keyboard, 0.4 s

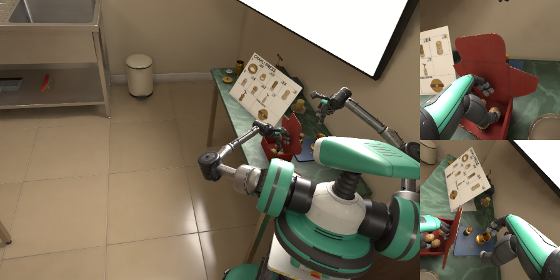R 599 868 1120, 0 100 0, 22 0 98, 45, tips 15 17 125, 24 77 125, 7 77 126, -10 40 66, -21 39 59. L 483 1072 1134, 44 88 -16, -58 14 -80, 43, tips 15 -18 125, 24 -75 125, 6 -76 126, -10 -40 65, -21 -39 59. Base. Camera 1920, 7 68 73, 100 -10 0

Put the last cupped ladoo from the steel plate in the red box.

R> x1 L> r4 s1 ring 0 0 1
